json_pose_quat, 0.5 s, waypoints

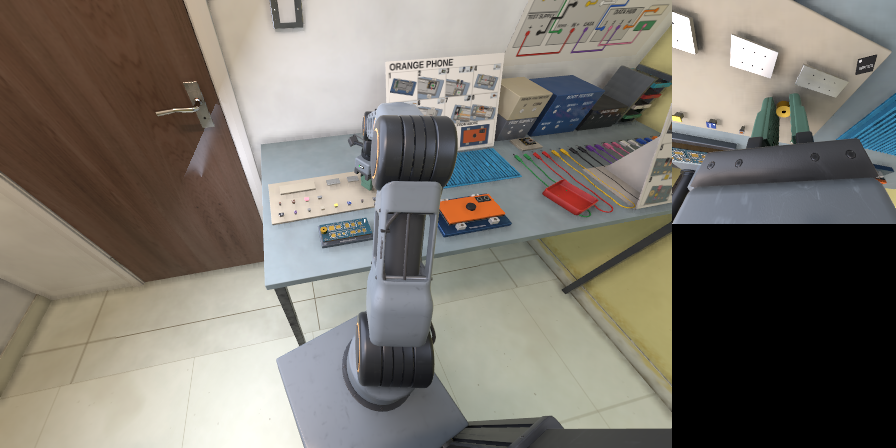R 488 -236 26, 0 0 -100, 28 -96 0, 17. Base. Head -27 51. Camera 8 131 545, 56 -29 -77, -46 -89 0
{"arm": {"position": [0.488, -0.236, 0.026], "rotation": [0.001, 0.990, 0.140, 0.001], "gripper": 0.017}, "base": [0.000, 0.000, 0.000], "head": [-0.478, 0.882]}

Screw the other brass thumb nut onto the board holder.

{"arm": {"position": [0.426, -0.190, 0.051], "rotation": [0.001, 0.775, 0.632, 0.002], "gripper": 0.011}, "head": [-0.476, 0.880]}
